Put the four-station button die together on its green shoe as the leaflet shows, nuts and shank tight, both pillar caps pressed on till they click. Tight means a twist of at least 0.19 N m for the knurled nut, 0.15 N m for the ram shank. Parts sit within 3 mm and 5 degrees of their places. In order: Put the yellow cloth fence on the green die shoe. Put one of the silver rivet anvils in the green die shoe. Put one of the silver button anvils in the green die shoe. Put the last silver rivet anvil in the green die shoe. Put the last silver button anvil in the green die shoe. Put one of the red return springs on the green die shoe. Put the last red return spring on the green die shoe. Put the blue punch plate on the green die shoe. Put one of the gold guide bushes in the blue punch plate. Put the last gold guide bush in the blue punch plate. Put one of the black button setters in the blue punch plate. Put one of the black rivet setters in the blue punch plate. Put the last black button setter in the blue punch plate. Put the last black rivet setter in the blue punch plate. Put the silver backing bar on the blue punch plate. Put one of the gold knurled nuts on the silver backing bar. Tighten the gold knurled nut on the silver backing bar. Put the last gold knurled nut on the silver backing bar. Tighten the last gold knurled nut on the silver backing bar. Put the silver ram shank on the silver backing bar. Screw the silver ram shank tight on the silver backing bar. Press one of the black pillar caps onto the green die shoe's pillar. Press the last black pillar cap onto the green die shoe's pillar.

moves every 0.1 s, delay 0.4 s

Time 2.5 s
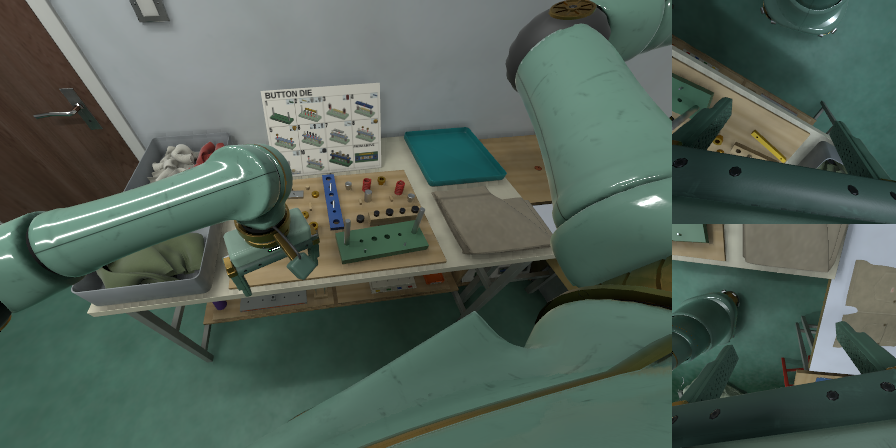C551 R633565343500600500588500547110e563526337 L477603305500600500412500453110e413555271 E473551

hold
L496500499
L491500498
R500499499 L481500495
L470500492
L457500488e465503476
L446499486e458504468
L438499485e456503461
L435500485e458502456
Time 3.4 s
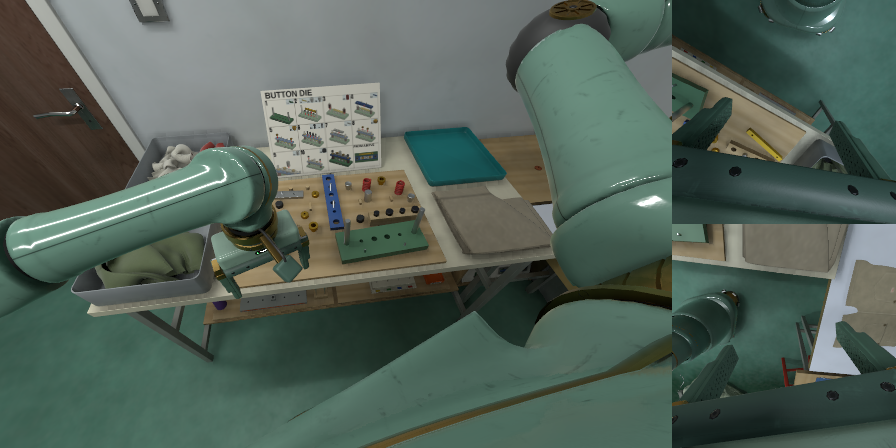C551 R633565343500600500588500547110e563526337 L471603304500600500412500453110e409554269 E473551

L435500485e463501454
L436500485e467499453
L436500484e472500452
L435500483e476499451
L436504482e482501453
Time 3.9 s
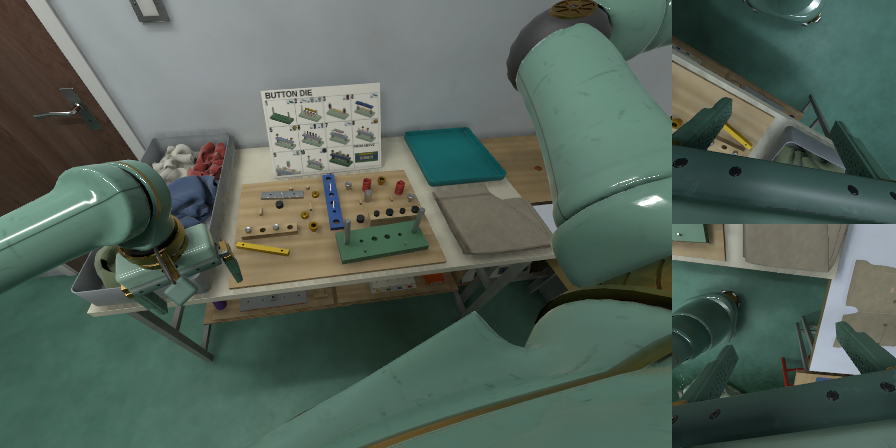C551 R633565343500600500588500547110e563526337 L441603297501600500412501453110e389556252 E473551

L436510484
L442517487
L451522489
R500500500 L464519491
L476512493
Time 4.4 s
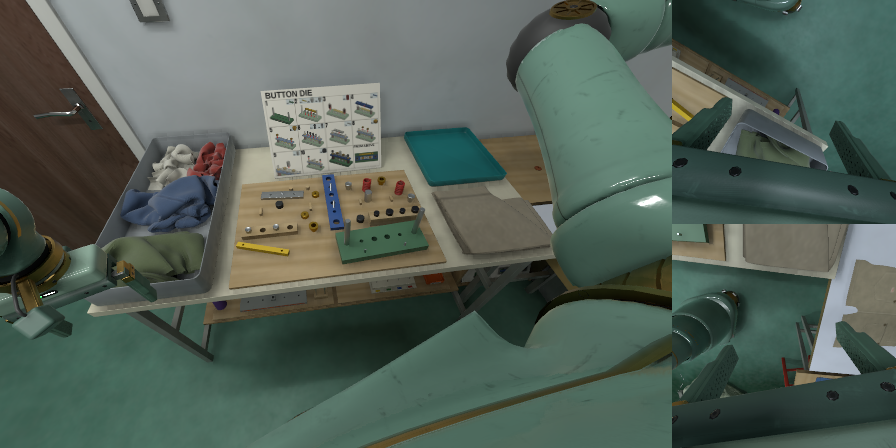C551 R633565343500600500588500547110e563527337 L408604288501600500412501453110e375557226 E473551

L488505496
L496501498
hold
hold
hold
